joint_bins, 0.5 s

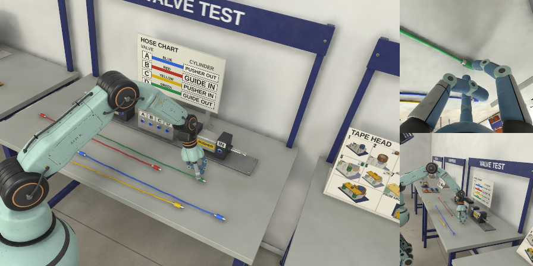R joints 23 46 82 -21 39 76, 535 -305 34, 4 -31 -95, 12 -94 31, 30, tips 0 28 102, 18 10 147, -18 10 147. Torso joints 291. Base. Camera -435 -690 1032, 74 30 -60, 45 -89 11

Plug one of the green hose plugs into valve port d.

124 135 131 102 119 158 54 128 128 128 128 128 128 128 128 128 128 128 128 128
